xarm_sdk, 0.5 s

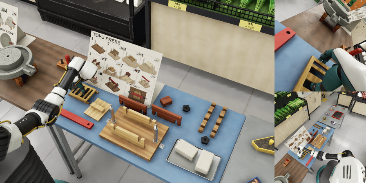R 573 6 27, 0 0 -100, 0 100 0, 62, tips 15 9 125, 24 86 126, 6 86 125, -10 40 61, -21 39 55. Base. Camera -142 -837 1228, 55 35 -76, 49 -87 -4
arm.set_servo_cartesian([573.0, 5.9, 26.9, -179.8, 0.1, 179.8])
arm.set_gripper_position(548)
arm.move_thumb(15.3, 8.7, 124.7)
arm.move_index(23.6, 85.7, 125.6)
arm.move_middle(6.3, 85.6, 125.4)
arm.move_ring(-9.8, 40.0, 60.8)
arm.move_little(-20.9, 39.1, 55.0)
base.move(0.0, 0.0, 0.0)

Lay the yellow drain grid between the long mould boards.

arm.set_servo_cartesian([573.2, -1.6, 105.7, -179.9, 0.1, 176.7])
arm.set_gripper_position(418)
arm.move_thumb(16.6, 38.6, 119.7)
arm.move_index(22.6, 71.2, 124.6)
arm.move_middle(6.0, 68.9, 122.5)
arm.move_ring(-9.8, 41.0, 57.5)
arm.move_little(-20.9, 39.7, 52.6)
base.move(0.0, 0.1, 0.0)
